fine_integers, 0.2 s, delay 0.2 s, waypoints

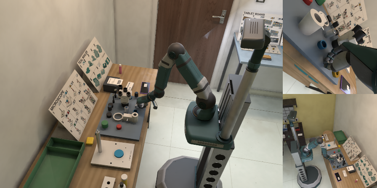R 460 -173 42, 0 -31 -95, 100 -2 0, 5, tips 15 36 124, 24 56 125, 7 55 125. Base. Camera 276 1128 1321, 11 -74 -66, -98 -18 4
46011,-17264,4198,20691,20376,-3242,525,1504,3559,12436,2397,5636,12533,657,5533,12519,0,0,0

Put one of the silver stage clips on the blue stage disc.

46011,-17264,6798,20695,20361,-3262,0,1604,4368,12191,2309,5261,12365,549,5049,12249,0,-1,0
